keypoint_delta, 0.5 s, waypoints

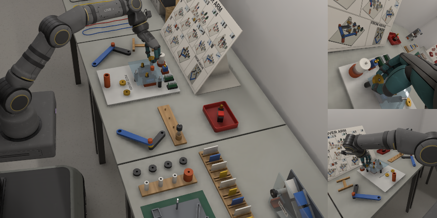R -5 1070 1351, 1 100 0, 68 -1 -74, 18, tips 12 21 104, 18 51 105, 3 51 105. Camera 1134, 3 71 71, 100 -4 0

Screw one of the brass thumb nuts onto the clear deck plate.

R501501500495499503500499496t501497500i500502500m500503500
